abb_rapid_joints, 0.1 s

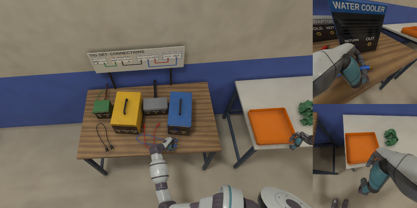R joints 90 67 -83 115 80 -74 70, 590 -265 285, -32 34 -88, 89 -22 -41, 30, tips 24 23 134, 24 93 136, 9 54 93. L joints -6 35 31 92 80 -69 -13, 467 567 22, 4 -57 -82, -100 -8 0, 2, tips 24 -41 133, 28 -71 135, 9 -56 80. Torso joints 559. Base. Camera -148 457 1807, 48 19 -86, 26 -96 -6
T_ROB_R: MoveAbsJ [89.7,67.1,-82.5,115.2,79.9,-73.7,70.0], vmax, fine, tool0;
T_ROB_R: g_MoveTo 30.3;
T_ROB_R: Set_thumb [24.1,22.9,133.7];
T_ROB_R: Set_index [24.2,92.8,136.2];
T_ROB_R: Set_middle [8.6,54.3,92.6];
T_ROB_L: MoveAbsJ [-5.9,35.4,31.0,92.1,80.3,-69.3,-13.2], vmax, fine, tool0;
T_ROB_L: g_MoveTo 2.1;
T_ROB_L: Set_thumb [24.1,-40.9,132.8];
T_ROB_L: Set_index [27.8,-71.2,134.7];
T_ROB_L: Set_middle [8.7,-55.6,79.8];
Set_torso [559.5];
Set_base [0.0,0.0,0.0];

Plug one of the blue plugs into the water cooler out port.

T_ROB_R: MoveAbsJ [89.7,67.0,-82.5,115.1,79.9,-73.7,69.9], vmax, fine, tool0;
T_ROB_R: g_MoveTo 31.0;
T_ROB_R: Set_thumb [24.1,22.7,133.6];
T_ROB_R: Set_index [24.0,93.6,135.9];
T_ROB_R: Set_middle [8.7,54.3,92.7];
T_ROB_L: MoveAbsJ [-6.7,36.4,32.0,96.1,80.0,-70.3,-8.9], vmax, fine, tool0;
T_ROB_L: g_MoveTo 0.0;
T_ROB_L: Set_thumb [26.2,-53.7,126.9];
T_ROB_L: Set_index [29.7,-59.4,128.9];
T_ROB_L: Set_middle [8.7,-55.8,78.9];
Set_base [0.0,0.2,0.0];
